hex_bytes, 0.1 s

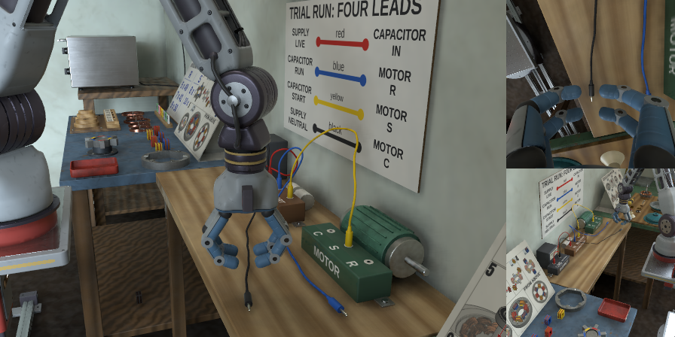R -10 340 631, 0 100 0, 100 0 7, 23, tips 18 -19 131, 18 19 131, -18 19 131, -18 -20 131. Base. Camera 404, 0 29 96, 100 0 0

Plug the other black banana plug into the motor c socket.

80A80D85B800800800D1D800800800800800800800800800800800800800800800
